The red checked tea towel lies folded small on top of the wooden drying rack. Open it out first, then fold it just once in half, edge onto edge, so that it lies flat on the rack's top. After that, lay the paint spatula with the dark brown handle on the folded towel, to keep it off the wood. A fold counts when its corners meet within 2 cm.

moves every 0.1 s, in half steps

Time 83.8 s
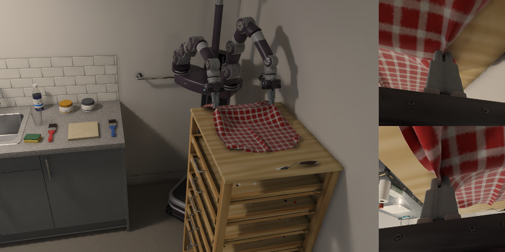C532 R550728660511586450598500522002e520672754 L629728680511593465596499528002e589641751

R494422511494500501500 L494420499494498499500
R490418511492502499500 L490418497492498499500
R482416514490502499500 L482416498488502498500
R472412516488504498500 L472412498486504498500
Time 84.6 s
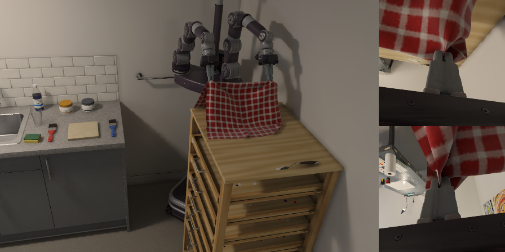C532 R539692665510575435598501517002e513655768 L618692678512584447597501525002e578638769

R453412516480508497500 L453412492478510497500
R452412516480506497500 L453412492478510497500
R451412518480506497500 L452414494478510497500
R451412520482508498500 L452412496478510497500
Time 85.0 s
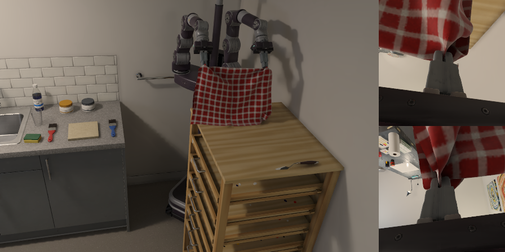C532 R529673667508564424599501512002e508648778 L609674676511574434598501518002e575638777

R449412519480508499500 L452410496478510497500
R449410517480508499500 L452412496478510497500
R449414519482508498500 L450416495480512497500
R446416523482508498500 L446418499480512497500
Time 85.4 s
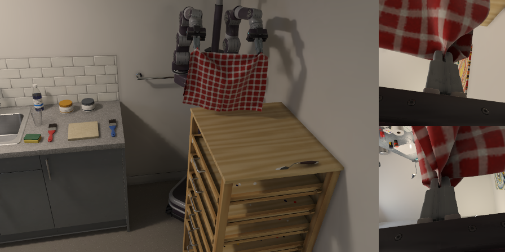C532 R518654671505553415600501507002e504644785 L599655674508563423599501511002e575639782

R439430532484512498500 L436428508482514498500
R430442543488514498500 L427442517484518500500
R424460556494516499500 L420462528488520500500
R423480564498516500500 L417478533492522501500
